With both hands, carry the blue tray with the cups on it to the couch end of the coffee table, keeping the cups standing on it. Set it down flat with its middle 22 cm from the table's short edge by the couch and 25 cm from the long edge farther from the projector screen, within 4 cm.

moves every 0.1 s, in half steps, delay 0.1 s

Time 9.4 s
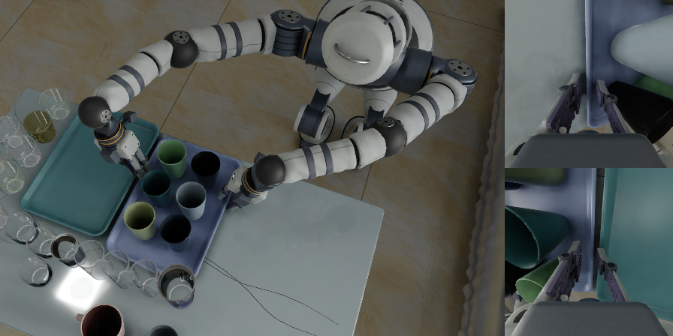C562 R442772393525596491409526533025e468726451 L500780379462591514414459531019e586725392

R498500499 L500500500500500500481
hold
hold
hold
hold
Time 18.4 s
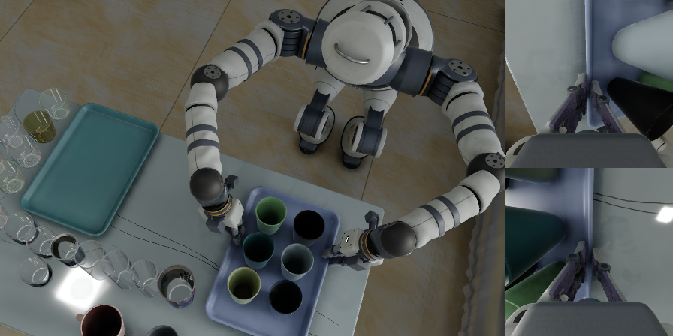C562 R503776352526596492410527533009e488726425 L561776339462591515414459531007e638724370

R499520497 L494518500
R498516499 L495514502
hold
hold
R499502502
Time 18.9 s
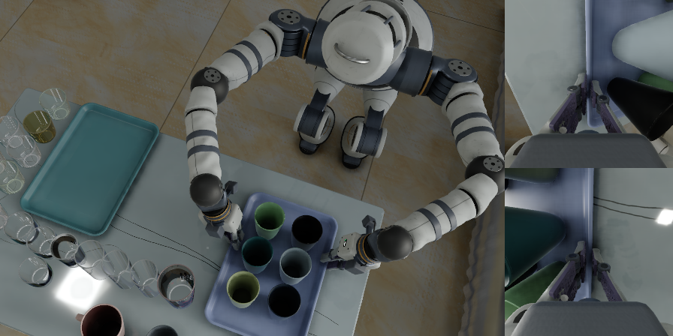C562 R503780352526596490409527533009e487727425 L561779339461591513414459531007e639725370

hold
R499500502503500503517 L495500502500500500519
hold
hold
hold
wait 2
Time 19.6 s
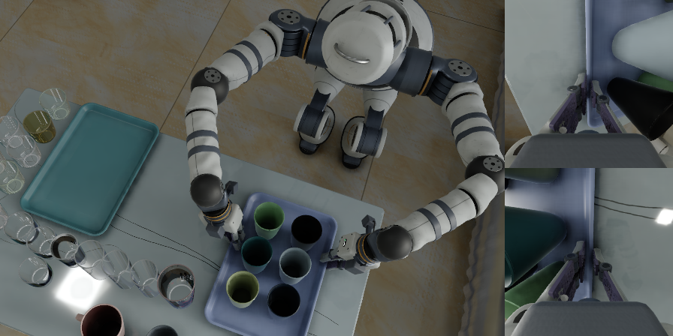C562 R504780352525596491409526533026e488727425 L560779339461591513414459531018e638725370

hold
R498500499500500500500
R498498499 L502496501
R497478501 L504476500e503498499
R494452504 L509454499
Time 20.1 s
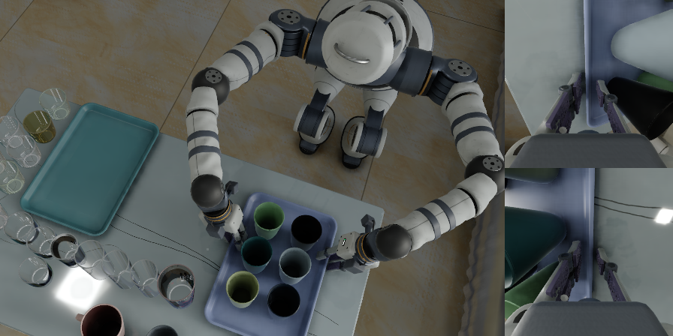C562 R503778352525597491409526533026e488726425 L561777339461591513414459531026e639725370

R487430510 L517434500
R481420516500500500540 L527422502500500500540
R472418521500500500540 L535420503500502500540
R467424523500500500540 L539422500503502499540
R470436522502500501540 L537432500503500499540
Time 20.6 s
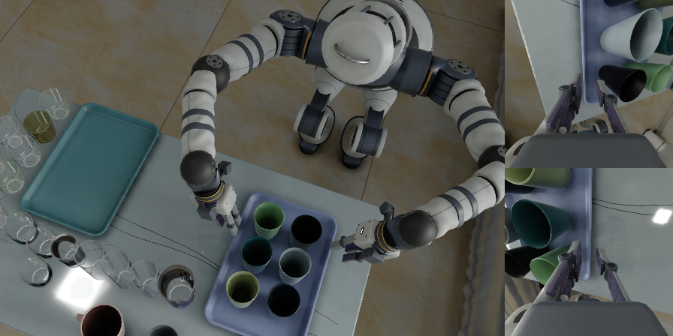C562 R497758356524596491409526533039e488716428 L568757340461591513414459531032e643716372

R475448518502500501540e505484504 L532446500500500500540
R487470512502500501540 L522468500500500500540
R494492504502500501540 L506490500501500498540
R500502500500498500535 L501500498501500498540
L500500500500500500540
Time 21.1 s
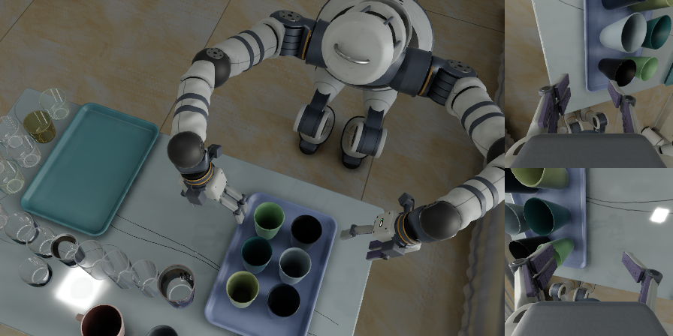C562 R494751359524597491409526532120e488714428 L573750340462591513414459531075e645713374

R500500500500500500500 L500500500500500500540
L500500500500500500523
hold
hold
hold
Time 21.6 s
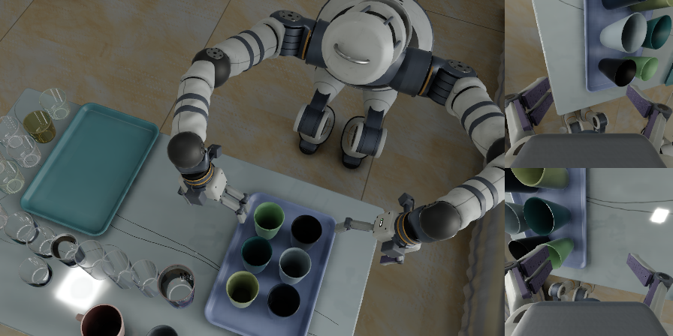C562 R494751359524597491409526532120e488714428 L573750340462591513414459531120e645713374

hold
hold
hold
hold
hold
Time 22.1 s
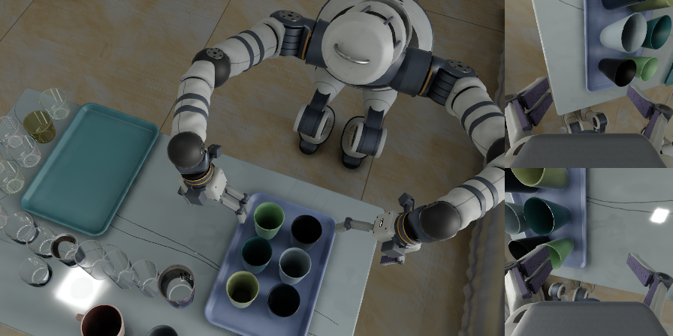C562 R494751359524597491409526532120e488714428 L573750340462591513414459531120e645713374

hold
hold
hold
hold
hold
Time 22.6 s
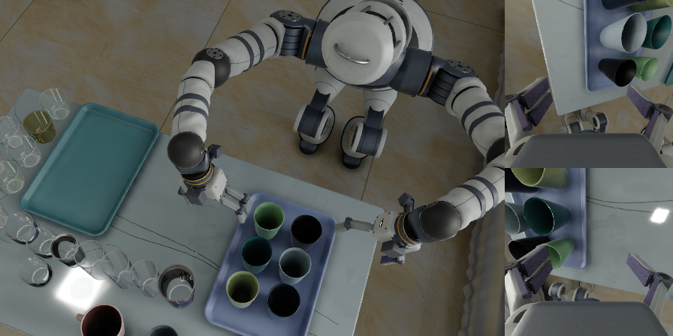C562 R494751359524597491409526532120e488714428 L573750340462591513414459531120e645713374

done
